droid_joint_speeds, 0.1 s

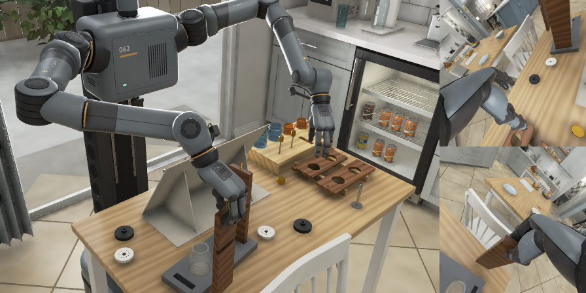R joints 71 59 -73 96 59 -55 50, 689 -144 289, -1 0 -100, 97 22 -1, 10, tips 17 30 124, 24 57 125, 6 57 124, -13 57 121. L joints 79 98 -104 110 110 -24 -20, 541 384 211, 0 0 -100, -84 55 0, 84, tips 16 4 124, 28 -96 125, 6 -97 124, -13 -40 66. Torso joints 686. Base. Camera 1259 -703 937, -64 58 -51, 66 75 3

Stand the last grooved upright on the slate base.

[0.39, 0.30, -0.27, 0.08, 0.80, 0.33, -0.86, 1.00, 0.000, 0.000, 0.000, 0.000, 0.000, 0.000, 0.000, 0.000, 0.000, 0.000, 0.000, 0.000, 0.12, 0.13, 0.07, 0.07, 0.06, -0.19, 0.00, 0.13, 0.000, 0.000, 0.000, 0.000, 0.000, 0.000, 0.000, 0.000, 0.000, 0.000, 0.000, 0.000, -0.082, 0.000, 0.000, 0.00]
